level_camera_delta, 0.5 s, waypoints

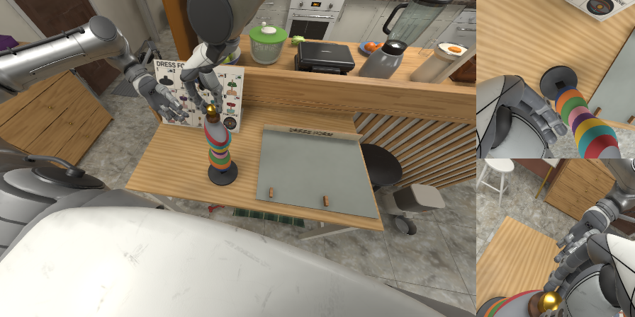R -70 281 322, 17 98 -5, -91 18 38, 21, tips 15 30 136, 26 67 137, 7 68 137, -11 44 71. L -179 356 386, 78 10 -62, 6 -99 -9, 27, tips 14 -24 135, 25 -68 137, 7 -66 137, -11 -43 72. Base. Camera 656, 0 86 51, 100 0 0

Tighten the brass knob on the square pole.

R499500499499536500485t502514497i499494498m500493498r500500500 L498500498500500500501t500500500i500500500m500500500r500500500 B500500500
